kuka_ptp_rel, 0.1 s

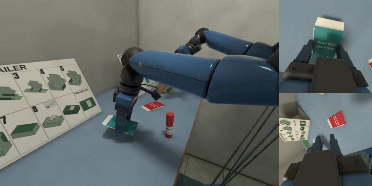R joints 9 -7 117 38 -87 33, 466 -136 197, 40 56 -73, -42 -59 -69, 26. L joints -2 -7 102 -6 -84 32, 439 227 62, 20 9 -98, 50 -87 2, 69. Torso joints 746. Base. Camera 126 468 321, 65 -68 -35, -73 -69 -2

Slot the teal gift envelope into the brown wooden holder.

R: PTP_REL {A1 0.03, A2 -0.09, A3 0.13, A4 0.02, A5 -0.02, A6 -0.02}
L: PTP_REL {A1 -1.38, A2 -0.47, A3 0.83, A4 1.01, A5 1.59, A6 -5.04}
L: GRIP(64.9)
